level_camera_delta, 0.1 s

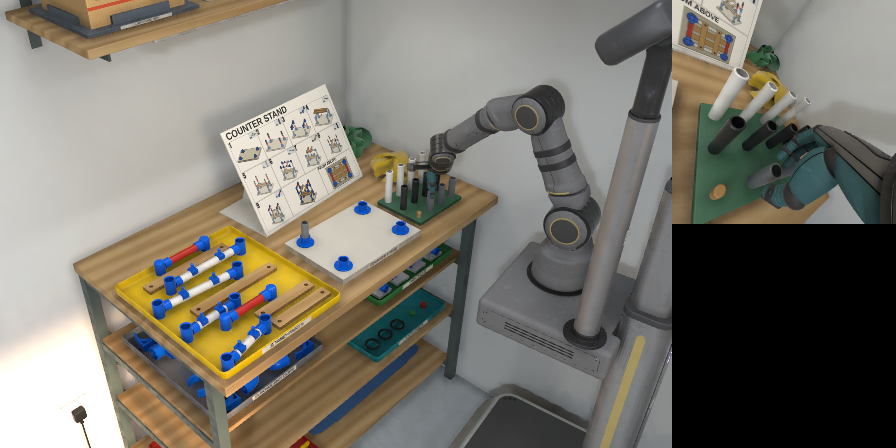R 265 1017 1649, 0 100 0, 10 0 99, 33, tips 13 16 104, 18 62 105, 4 62 105. Base. Camera 1097, 0 57 82, 100 0 0

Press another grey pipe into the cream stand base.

R500521502500500500499t500500500i500500500m500500500
